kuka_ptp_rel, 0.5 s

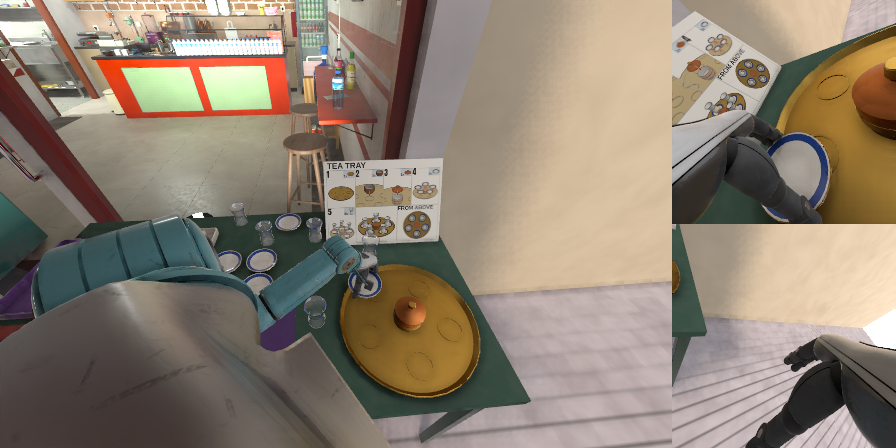R joints 3 31 -3 137 23 -95 24, 383 -277 211, 0 0 -100, 100 0 0, 96, tips 15 -12 123, 21 106 124, 4 106 125. L joints -2 20 5 103 14 -64 17, 423 356 44, -2 -8 -100, -96 -26 4, 95, tips 16 9 124, 21 -104 125, 4 -99 125. Torso joints 430. Base. Head 52 42. Camera 85 66 673, 46 59 -67, 79 -62 0

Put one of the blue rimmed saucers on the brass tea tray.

L: PTP_REL {A1 3.49, A2 -1.64, A3 -2.92, A4 -2.32, A5 -1.83, A6 -0.43, A7 0.00}
L: GRIP(80.9)
